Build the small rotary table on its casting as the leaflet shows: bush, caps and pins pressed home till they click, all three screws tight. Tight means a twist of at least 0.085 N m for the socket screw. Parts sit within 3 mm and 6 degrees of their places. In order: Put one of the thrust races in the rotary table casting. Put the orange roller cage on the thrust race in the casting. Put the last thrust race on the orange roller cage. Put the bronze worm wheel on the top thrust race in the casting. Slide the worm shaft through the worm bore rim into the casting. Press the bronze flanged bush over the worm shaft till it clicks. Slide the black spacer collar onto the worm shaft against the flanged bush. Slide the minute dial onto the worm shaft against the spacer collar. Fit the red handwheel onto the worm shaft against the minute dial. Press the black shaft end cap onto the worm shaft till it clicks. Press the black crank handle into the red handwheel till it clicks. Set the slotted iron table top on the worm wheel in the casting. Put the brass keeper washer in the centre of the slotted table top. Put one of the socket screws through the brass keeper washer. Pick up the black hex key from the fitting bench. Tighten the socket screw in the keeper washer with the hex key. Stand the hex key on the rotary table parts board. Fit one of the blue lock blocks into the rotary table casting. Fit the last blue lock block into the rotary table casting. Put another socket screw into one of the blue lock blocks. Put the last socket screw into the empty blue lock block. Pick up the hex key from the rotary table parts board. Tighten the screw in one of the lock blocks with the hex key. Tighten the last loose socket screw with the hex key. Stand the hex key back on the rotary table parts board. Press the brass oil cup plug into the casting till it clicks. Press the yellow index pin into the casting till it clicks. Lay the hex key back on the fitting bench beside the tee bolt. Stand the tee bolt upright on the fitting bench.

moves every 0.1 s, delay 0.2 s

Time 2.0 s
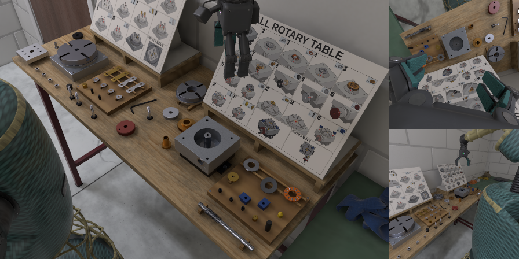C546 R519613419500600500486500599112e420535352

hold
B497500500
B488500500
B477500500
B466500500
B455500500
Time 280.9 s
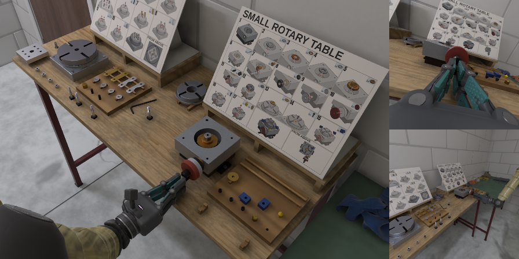C546 R488685384570500572572500430007e454579285

R505499506
R506499506
R506499507
hold
hold
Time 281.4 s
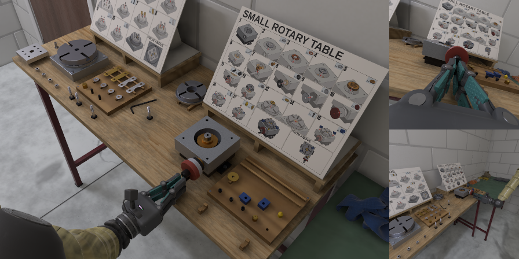C546 R489685384570500571571500430007e454580285

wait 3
R506499507500500500500
hold
R506499506
R504499505
R503499504
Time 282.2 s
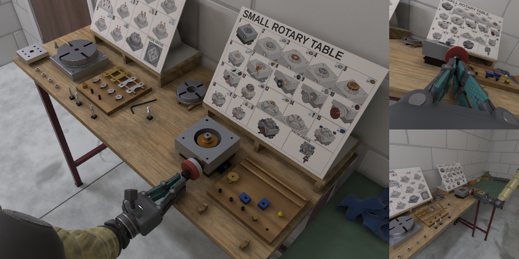C546 R488685384570500571571500430007e454580285

R502499502
R500499500
R499499500
R498499499
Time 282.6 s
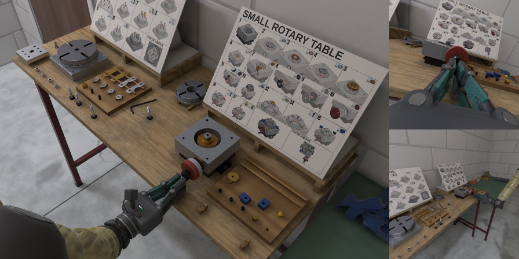C546 R489685384570500571571500430007e455579285

hold
hold
hold
hold
hold
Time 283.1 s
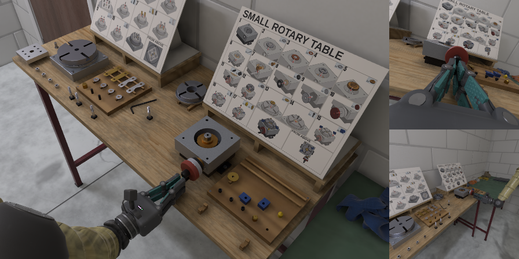C546 R488685383570501571571500430007e455579285

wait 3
R498499499
hold
R498499500
hold
hold
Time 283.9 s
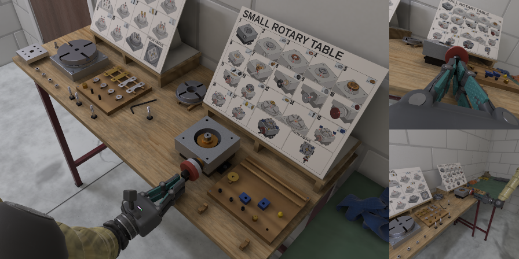C546 R488685383570501571571500430007e454578285

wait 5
R500499502
R502499503
R503500503
R503500503
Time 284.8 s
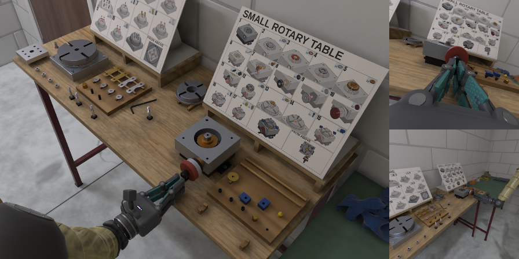C546 R488685383570500571571500430007e455579285

R503500504
R504499505
R505499505
R505499506
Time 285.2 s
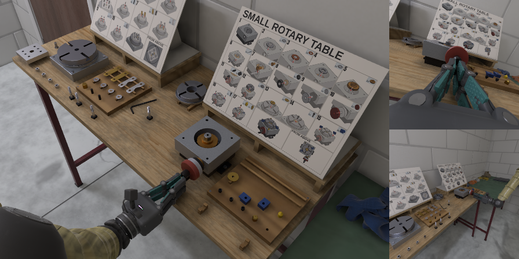C546 R488685384570500571571500430007e454580285

hold
hold
R504500505
R503500503
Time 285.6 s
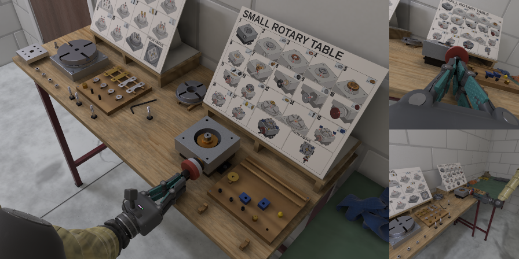C546 R488685384570500571571500430007e454580285

R501499502500500500500
R500499502
R500500502
R501500501
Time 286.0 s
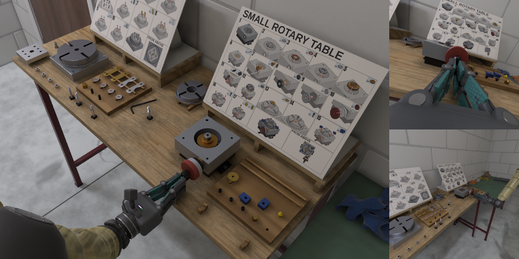C546 R488685384570500571571500430007e455580285

hold
hold
R500499501500500500523
hold
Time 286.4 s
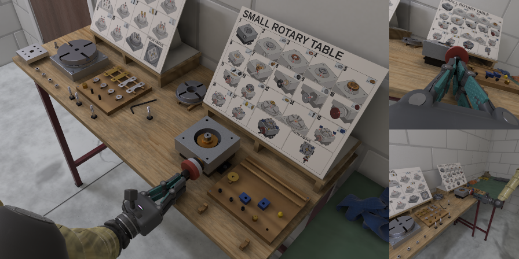C546 R488685384570500571571500430007e455580285

hold
hold
hold
hold
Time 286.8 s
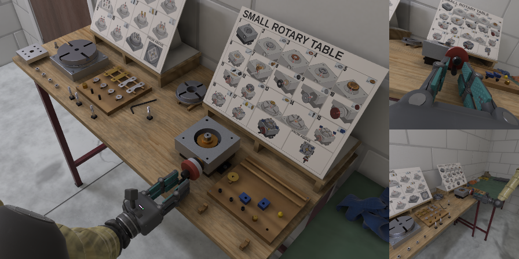C546 R489685384570500571571500430030e455579285

R498500499
R497499497
R495499495
R492498495
R491498494
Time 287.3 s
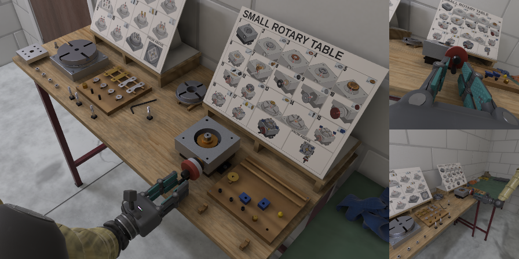C546 R488685383570500571571500430030e455579285

R492498493
R494499494
R496499497
R498499499
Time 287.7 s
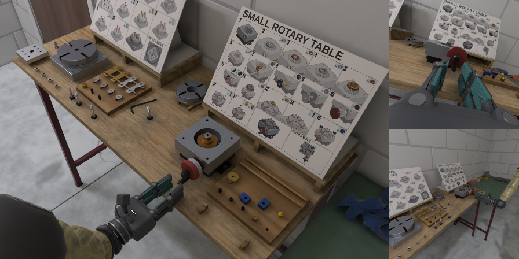C546 R484684380570500571571500430030e454577286

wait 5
R499500500
hold
R500499500500500500470
R501496501
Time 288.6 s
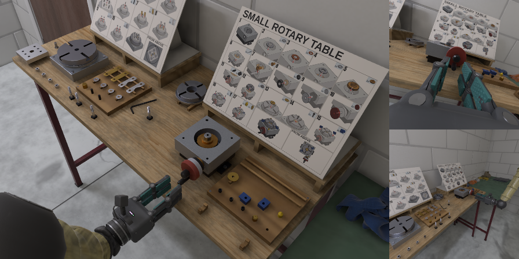C546 R484684379570500571571500430030e454576286

R501492502
R501486503
R503483504
R504484505
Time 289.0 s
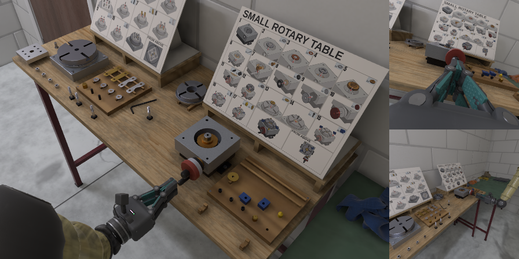C546 R484682380570500571571500430000e454574287

R504488506
R506493507
R507497507
R505499506
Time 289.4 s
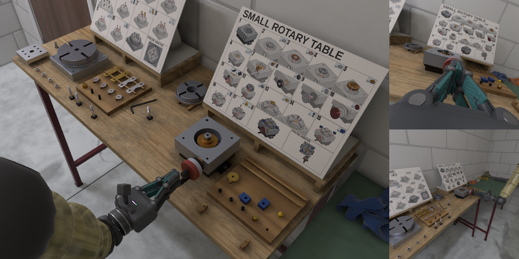C546 R486676382570500571571500430000e453567290

R503499504
R503499503
R503499504
R503500504
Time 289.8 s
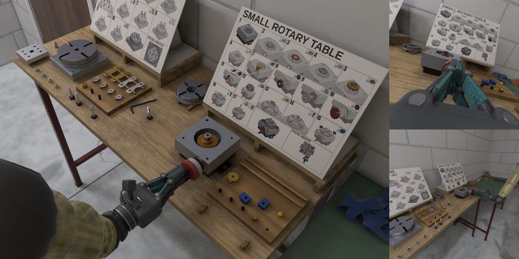C546 R489676384570500571571500430000e454568290

R503500504
R504499505
hold
R504500505
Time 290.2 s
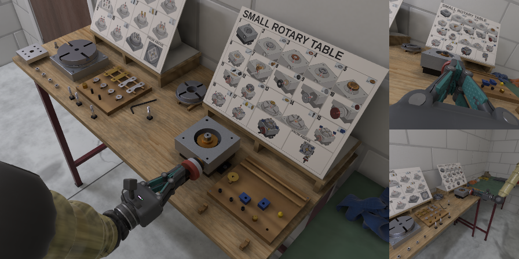C546 R489676384570500571571501430000e454568290

hold
hold
R503499504
R501498502
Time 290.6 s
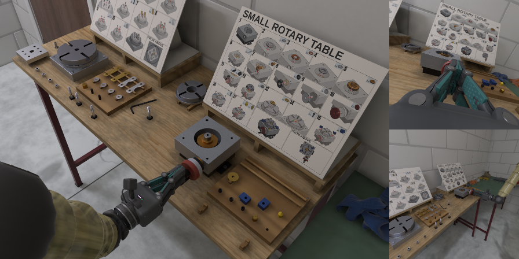C546 R489676385570500571571500430000e454568290

R498498499
R495497496
R492496492
R491496491
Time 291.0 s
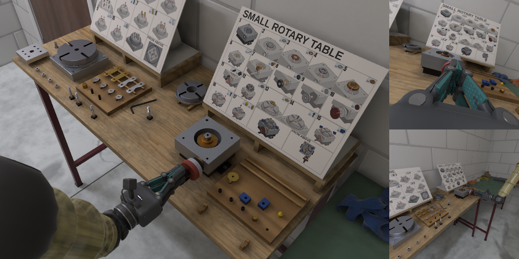C546 R489675384570500571571500430000e454567291

R493498493
R496499496
R498500499
hold
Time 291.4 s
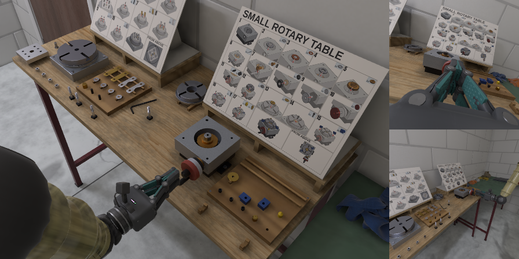C546 R486674381570500571571500430000e453564291

hold
R499499500
R499499500499500500540
R499497502498500501540
R497494504495500503540
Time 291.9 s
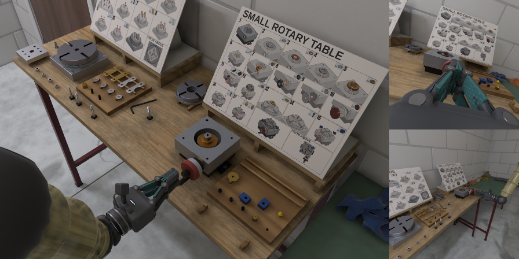C546 R485674380570500571571500430000e453564291

R495489505491500506540
R493486506487500508540
R492484507485499509540
R492484508484499509540
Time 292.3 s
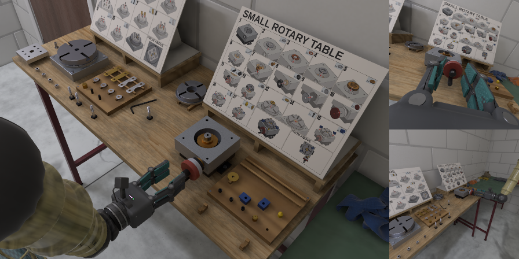C546 R485672381570509571571499430053e451555297

R493485511484497508521
R494488516484495507500
R495491521483493505500
R495492524483492504500
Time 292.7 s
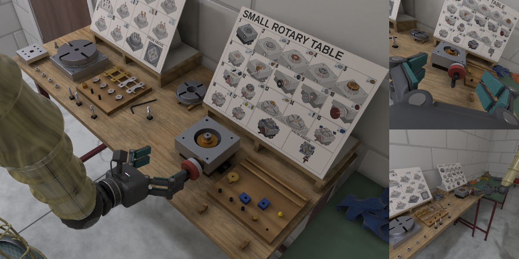C546 R481666385565533568574492433112e442531313

R495493526484491503500
R496493526485490502500e478474545
R497494525485490502500
R497495526484490503500e479481528
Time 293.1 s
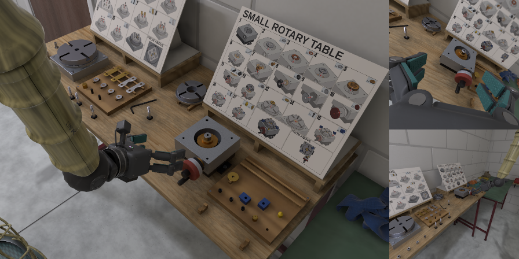C546 R479662395555553564582481445112e432515333

R496495526484490503500e483486513
R497494525485490502500e486489508
R497494524485490502500e489491506
R498493526485490502500e490493507
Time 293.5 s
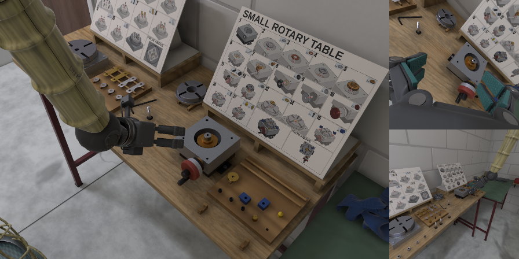C546 R478660406544569557589473464112e424507346

R497493526485490503500
R496493526485490503500
R497493524485490502500
R497494525485490502500e497499520
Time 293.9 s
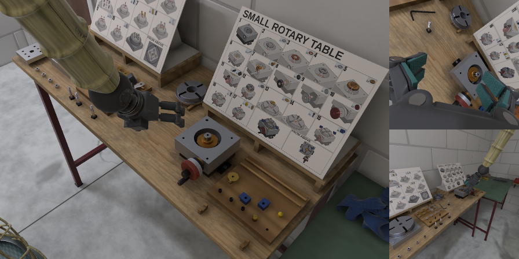C546 R477658417533582546594471485112e419504351

R498496525486489502500
R499498525487488502500
R501499525489486502500
R502500526490485502500e519514502
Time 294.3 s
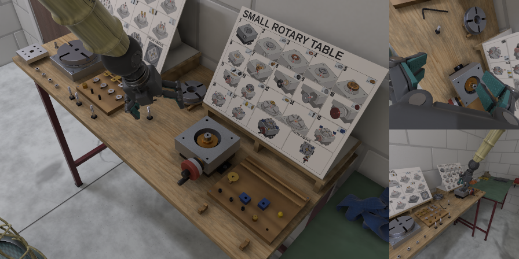C546 R476655428525592531596472506112e418503359

R504502524492484501500
R505503523494483501500
R505502522495483501500
R505503521495483501500
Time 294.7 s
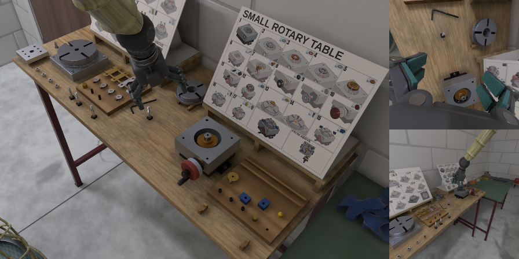C546 R477656439517597520592477532112e425509361

R506504522496482501500e524523499
R506504521496483501500
R506504520495483501500
R505503521495483502500
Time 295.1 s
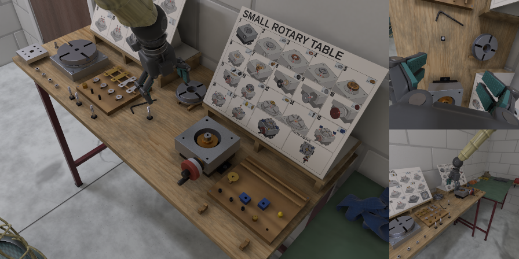C546 R479657449510598516580482557112e435517361

R504503522495483502500e518522508
R505503521496483501500
R505503521496482501500
R506503522495482501500
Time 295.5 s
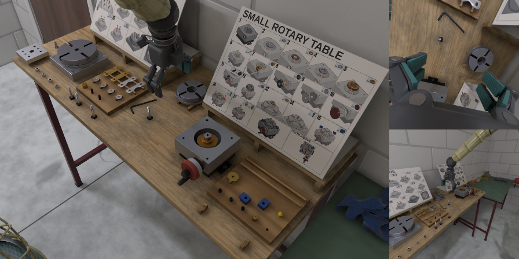C546 R482658458504599510563490577112e443527365

R508505524495483501500
R511508526496483501500e511524522
R518514529497484500500
R525519530499486500500
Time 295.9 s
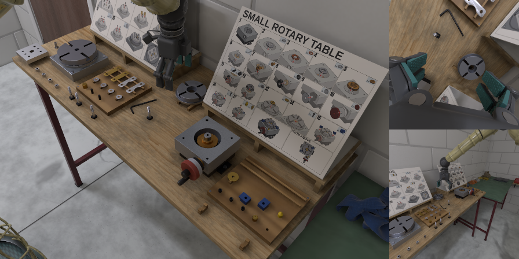C546 R485660468500600503540497592112e447535373

R523523526500490500500e512533524
R517525519500494499500
R509524510501497499500
R503521504
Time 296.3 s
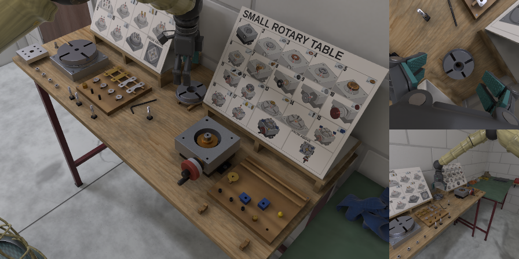C546 R494668480499600499520501598112e453549385

R500516500
R500510500
hold
hold
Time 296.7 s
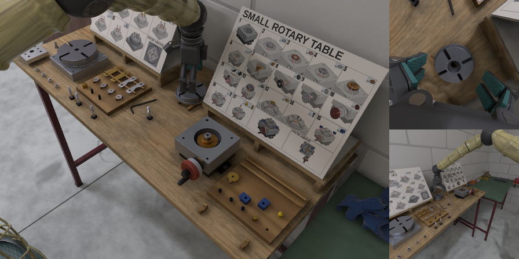C546 R497677483499600500517500599112e454556390

R499499500
hold
R500500499
hold
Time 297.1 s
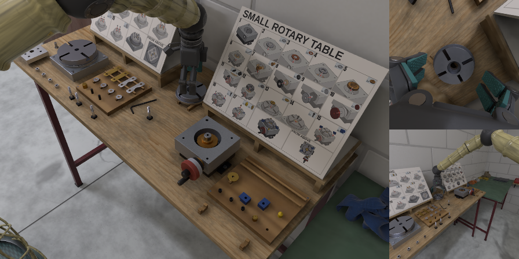C546 R496679483500600500517500599112e454556390

hold
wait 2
R499501501
R499504501e502505500
R499509501
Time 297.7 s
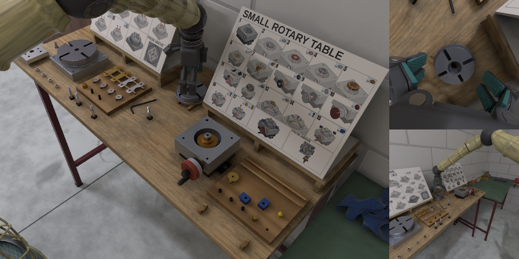C546 R497679482500600500517500599112e454556390

R500513500
R500515501
R500514501
R499510500
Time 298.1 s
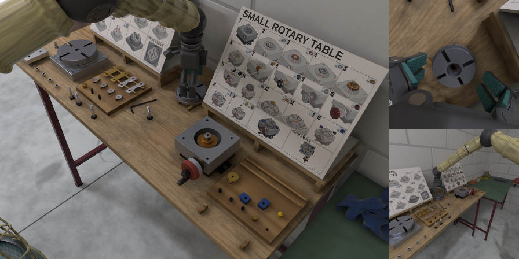C546 R496682483500600500517500599112e455559391

R499506500
hold
R500500501
hold
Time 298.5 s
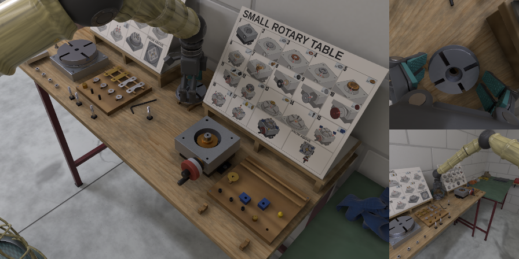C546 R497687483500600500517500599112e456561393

R499500500
R499500500500500500460
R499499500500500500460
R499499500500500500460
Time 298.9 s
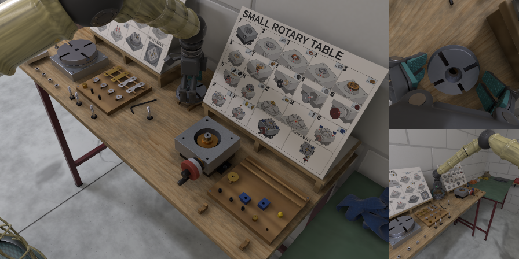C546 R497688483500600500517500599112e456561393

R500500500500500500460
R500500501500500500490
R500500501500500500490
R500500501500500500490
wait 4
